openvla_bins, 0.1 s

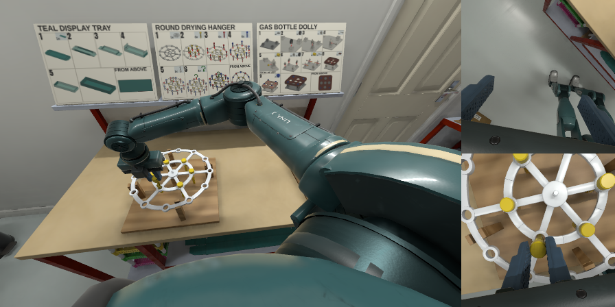R -265 83 536, -3 59 80, 99 -8 9, 20. L -545 200 142, 0 75 67, 79 -40 45, 110. Base. Head -37 42. Camera 1406, 0 -75 -67

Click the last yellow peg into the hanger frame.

128 134 133 128 128 128 1 128 128 128 128 128 128 255 128 128 128 128 128
